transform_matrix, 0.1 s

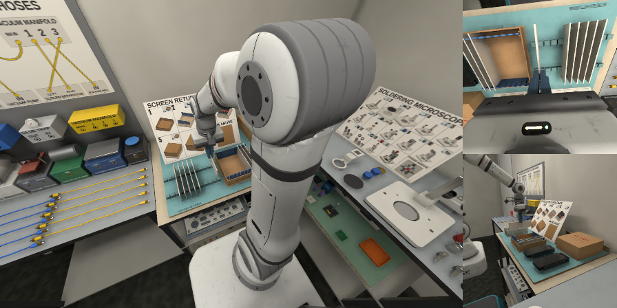R 438 29 144, 0 1 -100, 0 100 1, 2. Base. Head -23 46. Camera -3 119 612, 64 -27 -72, -39 -92 0
matrix: -1.000 0.002 -0.001 0.438 0.002 1.000 0.008 0.029 0.001 0.008 -1.000 0.144; gripper: 0.002
base: 0.000 0.000 0.000
head: -0.399 0.809

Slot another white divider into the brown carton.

matrix: -1.000 0.002 -0.002 0.438 0.002 1.000 -0.001 -0.028 0.002 -0.001 -1.000 0.144; gripper: 0.000
